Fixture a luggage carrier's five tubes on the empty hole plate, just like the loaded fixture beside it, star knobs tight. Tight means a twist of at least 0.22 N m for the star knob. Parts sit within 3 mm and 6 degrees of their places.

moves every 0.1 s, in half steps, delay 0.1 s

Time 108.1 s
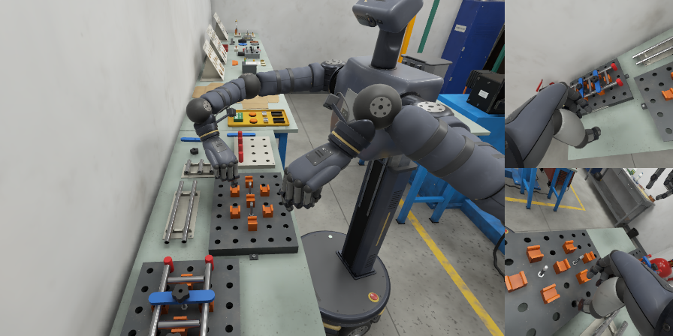C535 R484627423501600500565500424024t515520624i515574626m506543574r490540566l479539559e496584511 L527590355500600500595500531016t515475625i515431625m507457575r490460566l478461560e618576335

R572500505 L586500505
R558498504 L580500505
R544500504 L570500505
R524500503 L556500504
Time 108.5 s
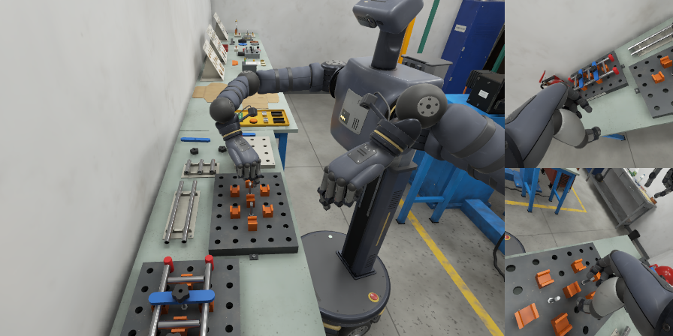C535 R500627424500600500565500424024t515520624i515574626m506543574r490540566l479539559e495584517 L545590357499600500595501531016t515475625i515431625m507457575r490460566l478461560e638575338

L542498504
L522500501
L506500500
hold
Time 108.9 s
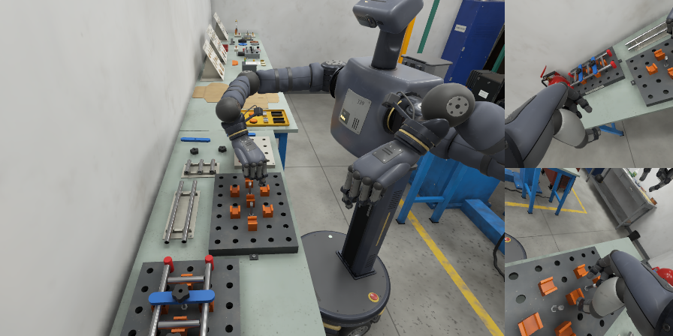C535 R503627424501600500565500424024t515520624i515574626m506543574r490540566l479539559e495584518 L555590357500600500595501531016t515475625i515431625m507457575r490460566l478461560e649574343

hold
hold
B500500495
B500500486
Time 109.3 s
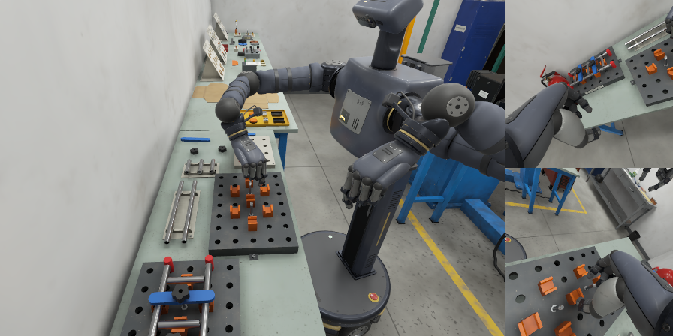C535 R503627424501600500565500424024t515520624i515574626m506543574r490540566l479539559e495584518 L555590357500600500595500531016t515475625i515431625m507457575r490460566l478461560e649574343

B500500474
R498500504 B500500463
B500500453
L498500504 B500500445
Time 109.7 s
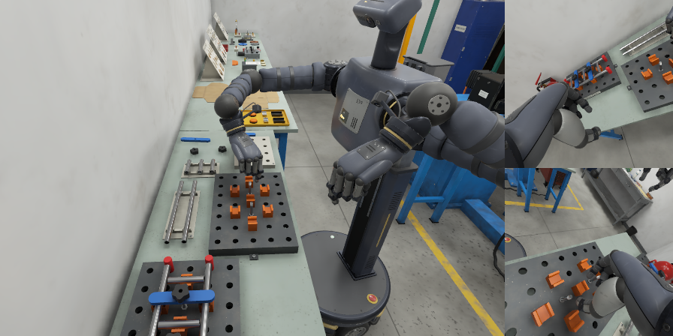C535 R499627432501600500559500419024t515520624i515574626m506543574r490540566l479539559e498584526 L547590361500600500597500524016t515475625i515431625m507457575r490460566l478461560e640574341

R500500502 B500500438
B500500432
B500500427
B500500424
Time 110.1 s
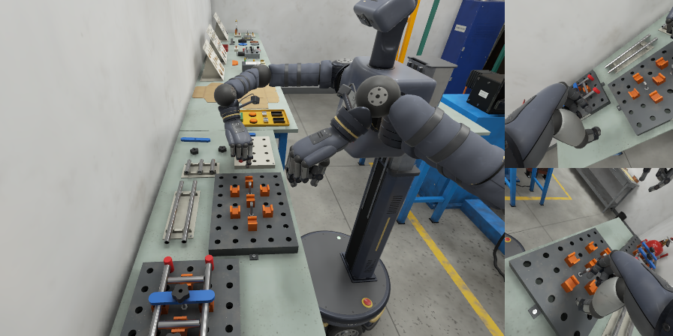C535 R493627453501600500543500410024t515520624i515574626m506543574r490540566l479539559e510584546 L526591376500600500600500506016t515475625i515431625m507457575r490460566l478461560e614574338

L500498502 B500500422
B500500421
B500500421
L500500500 B500500424
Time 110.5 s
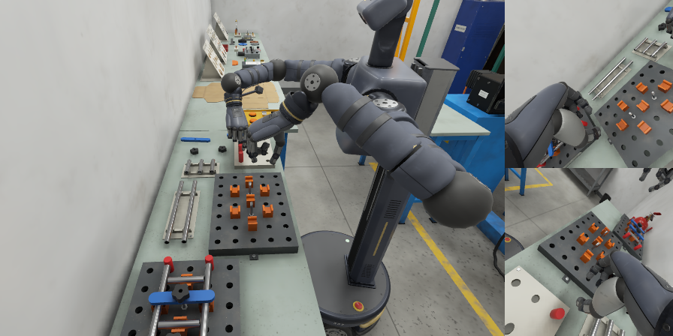C535 R491627482501600500521500402024t515520624i515574626m506543574r490540566l479539559e529584568 L505590399500600500598500483016t515475625i515431625m507457575r490460566l478461560e581574341

B500500428
B500500433
B500500440
B500500448
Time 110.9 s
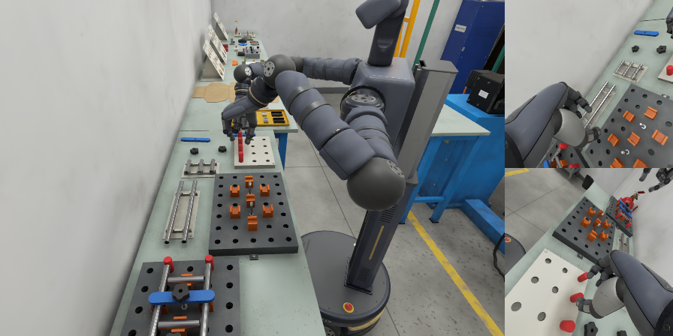C535 R495627508501600499499499400024t515520624i515574626m506543574r490540566l479539559e551584584 L491590424500600500592500461016t515475625i515431625m507457575r490460566l478461560e552574351

B500500456
L502500498 B500500466
R500500498 B500500476
L500500496 B500500487
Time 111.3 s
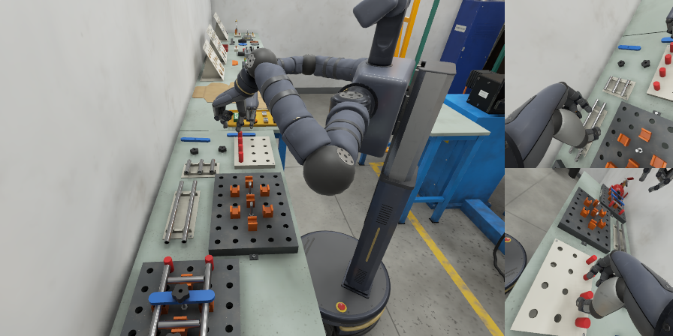C535 R501627524501600499485499401024t515520624i515574626m506543574r490540566l479539559e567584591 L485590441500600500586500449016t515475625i515431625m507457575r490460566l478461560e536574360

R500500496 L500500496 B503500496
B515500501
R498500500 L498500500 B530500501
B543500501
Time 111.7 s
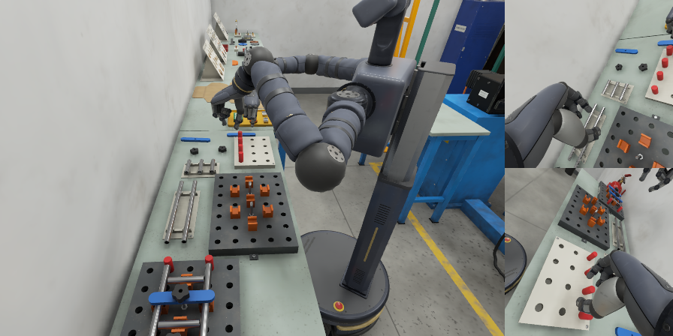C535 R501627527500600500483500401024t515520624i515574626m506543574r490540566l479539559e567584594 L483590444499600500585501447016t515475625i515431625m507457575r490460566l478461560e531574363

B551500501
B552500501
B544500500
B531500500
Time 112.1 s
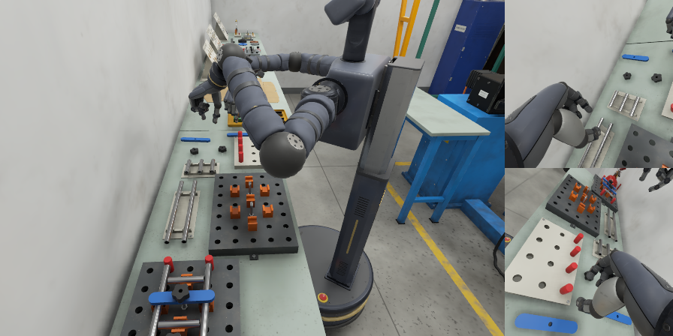C535 R482628539501600499483499401024t515520624i515574626m506543574r490540566l479539559e549584604 L464591456500600500585500447016t515475625i515431625m507457575r490460566l478461560e514574374

B515500500
hold
B501500500
hold
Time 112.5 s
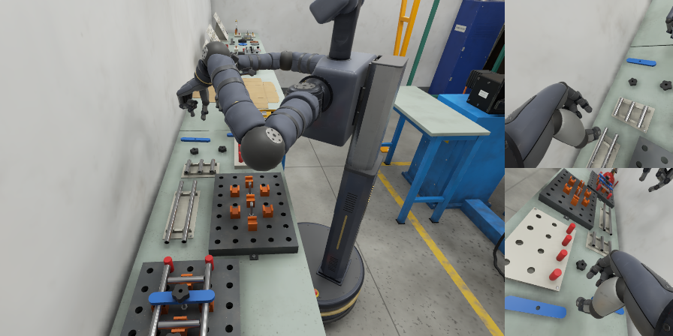C535 R475628543501600499483499401024t515520624i515574626m506543574r490540566l479539559e542584609 L457591460500600500585500447016t515475625i515431625m507457575r490460566l478461560e507574378

B503500500
B504500500
B505500500
B506500500
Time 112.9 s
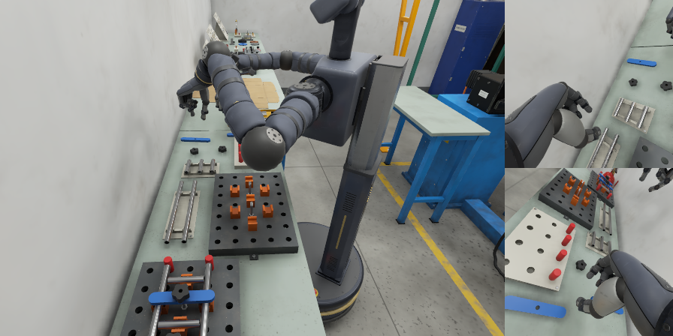C535 R474627543501600499483500401024t515520624i515574626m506543574r490540566l479539559e541584609 L456591460500600500585500447016t515475625i515431625m507457575r490460566l478461560e506574379

B506500500
B507500500
B508500500
B509500500
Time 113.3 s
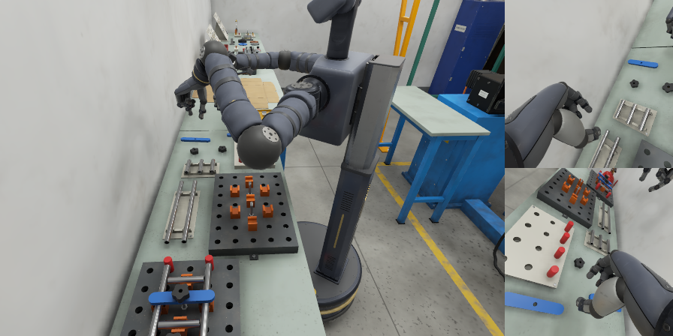C535 R472627544501600499483500401024t515520624i515574626m506543574r490540566l479539559e539584611 L454590462500600500585500447016t515475625i515431625m507457575r490460566l478461560e504574380

B509500500
B509500500
B510500500
B510500500
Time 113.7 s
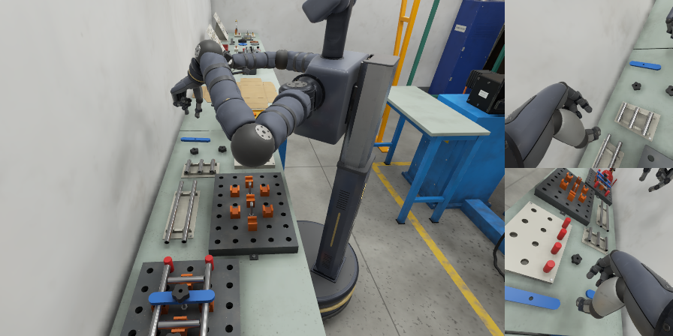C535 R469627547501600499483500401024t515520624i515574626m506543574r490540566l479539559e536584613 L451590464500600500585500447016t515475625i515431625m507457575r490460566l478461560e500574382

B510500500
B511500500
B511500500
B511500500
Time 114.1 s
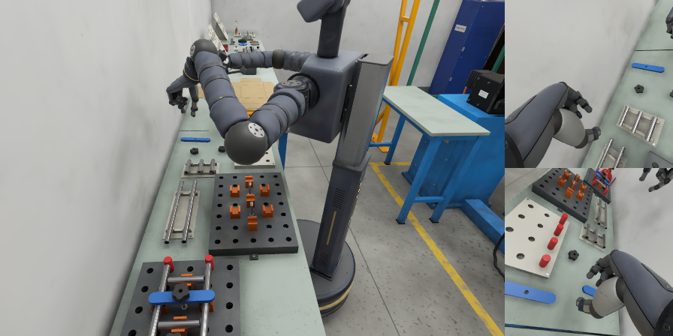C535 R465627549501600499483500401024t515520624i515574626m506543574r490540566l479539559e532584615 L447590466500600500585500447016t515475625i515431625m507457575r490460566l478461560e497574385

B511500500
B510500500
B510500500
B510500500
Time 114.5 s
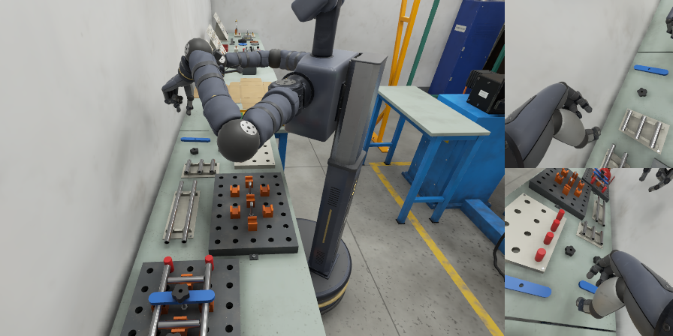C535 R461627551501600499483500401024t515520624i515574626m506543574r490540566l479539559e528584618 L443590469500600500585500447016t515475625i515431625m507457575r490460566l478461560e493574387

B510500500
B509500500
B508500500
B508500500
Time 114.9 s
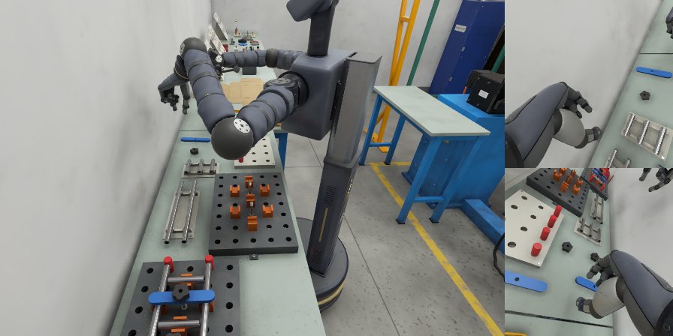C535 R457627554501600499483500401024t515520624i515574626m506543574r490540566l479539559e524584620 L439590471500600500585500447016t515475625i515431625m507457575r490460566l478461560e489574390

B507500501
B507500501
B506500500
B505500500
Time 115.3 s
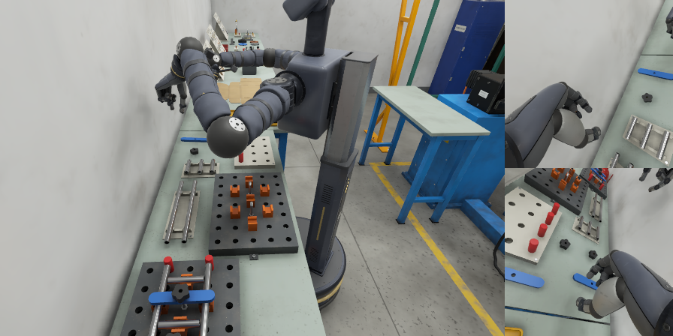C535 R454627555501600499483500401024t515520624i515574626m506543574r490540566l479539559e521584622 L437590472500600500585500447016t515475625i515431625m507457575r490460566l478461560e486574391

B504500500
B503500500
hold
B501500500
